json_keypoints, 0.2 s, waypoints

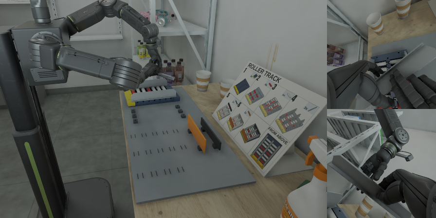R 538 5 161, 76 42 -50, 44 24 87, 0, tips 12 34 104, 20 44 105, 5 44 105, -9 36 47, -18 35 43. L 526 41 162, -42 -29 -86, -75 -43 51, 63, tips 12 -1 104, 20 -77 105, 5 -77 106, -8 -34 54, -18 -33 48. Base. Camera 252 -1100 541, 25 85 -46, 96 -28 0
{"right": {"points": [447.2, -45.6, 220.9, 533.5, 2.7, 152.2, 542.3, 7.5, 169.5], "thumb": [12.0, 34.0, 103.9], "index": [19.9, 44.0, 105.4], "middle": [4.5, 44.5, 104.5], "ring": [-8.8, 35.8, 47.0], "little": [-18.3, 35.1, 43.0]}, "left": {"points": [575.9, 75.3, 264.9, 494.9, 22.7, 182.5, 556.7, 58.6, 140.5], "thumb": [12.4, -1.4, 104.4], "index": [20.2, -76.8, 105.5], "middle": [4.9, -76.9, 105.6], "ring": [-8.1, -34.1, 54.2], "little": [-18.1, -32.9, 47.9]}, "base": [0.0, 0.0, 0.000]}

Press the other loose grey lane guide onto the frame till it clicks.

{"right": {"points": [447.1, -45.7, 221.0, 533.5, 2.7, 152.3, 542.2, 7.5, 169.7], "thumb": [18.6, 68.7, 81.6], "index": [15.0, 24.5, 94.7], "middle": [4.0, 27.5, 93.5], "ring": [-8.5, 35.5, 47.0], "little": [-17.8, 34.3, 43.7]}, "left": {"points": [583.3, 82.5, 283.6, 502.2, 29.9, 201.3, 564.2, 65.9, 159.2], "thumb": [12.5, -0.8, 104.4], "index": [20.2, -77.6, 105.4], "middle": [4.9, -77.1, 105.6], "ring": [-8.1, -34.1, 55.4], "little": [-18.1, -32.9, 48.9]}}
